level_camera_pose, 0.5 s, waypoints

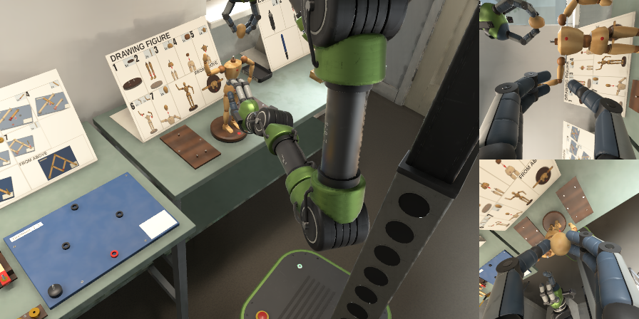R 43 634 1228, -1 100 0, 97 0 23, 22, tips 0 -19 144, 12 19 146, -12 20 146. L 25 723 1026, -41 -9 91, -13 99 4, 25, tips 0 22 146, 12 -21 146, -12 -21 147. Base. Camera 990, 4 70 72, 100 -6 0
R511659557499600500597500523022t500500500i500500500m500500500 L506681507459491591487599504025t500500500i500500500m500500500 B500500500

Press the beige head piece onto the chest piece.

R506663540498600500597502523007t500516493i500487496m500485495 L506681506459491591487599504025
